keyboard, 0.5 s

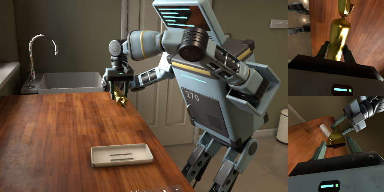R -125 348 1242, 26 0 -97, -37 -93 -10, 66. L -94 345 1129, -1 100 0, -97 -1 -26, 45. Camera 495, 1 29 96, 100 -4 0

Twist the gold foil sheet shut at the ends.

R> x13 L> x5
